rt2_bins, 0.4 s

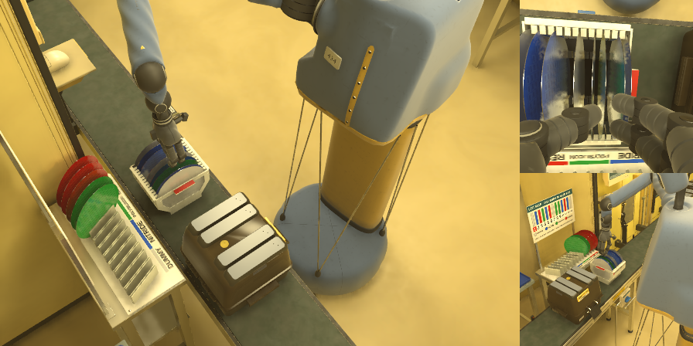R 573 -347 253, 2 9 -100, 20 98 9, 9, tips 0 -16 177, 15 15 178, -15 15 178. Base. Camera 1188 581 1811, -41 -36 -84, -68 73 2

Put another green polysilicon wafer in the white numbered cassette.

0 193 117 184 127 128 147 240 128 128 128 128 128 128 128 128 128 128 128 128
